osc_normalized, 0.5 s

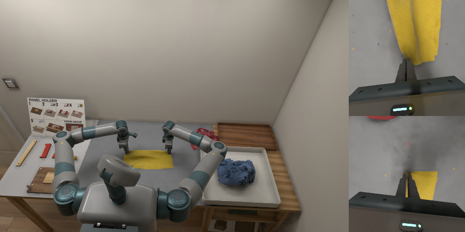R 614 -167 28, 0 0 -100, -100 -2 0, 7. L 599 133 29, 0 0 -100, -100 -4 0, 3. Base. Camera -354 -232 1349, 71 2 -70, 5 -100 2

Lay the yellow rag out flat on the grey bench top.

[-0.042, -0.027, -0.048, 0.007, 0.073, 0.002, 0.89, -0.055, 0.001, -0.053, 0.001, 0.079, 0.013, 1.00, 0.000, 0.000, 0.000]
